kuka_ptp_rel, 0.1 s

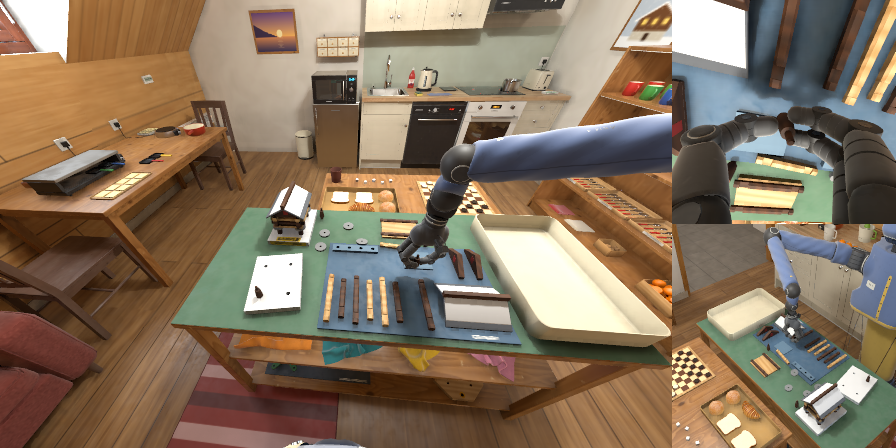R joints 113 47 -122 122 -66 7 65, 636 -266 886, -1 9 -100, -12 99 9, 8, tips 0 -18 158, 15 14 160, -15 13 160. Torso joints 651. Base. Camera 140 -33 1479, 76 5 -65, 4 -100 -3

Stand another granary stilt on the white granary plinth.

PTP_REL {A1 -0.63, A2 -2.08, A3 0.83, A4 -0.07, A5 0.49, A6 -0.08, A7 2.14}
GRIP(0.0)
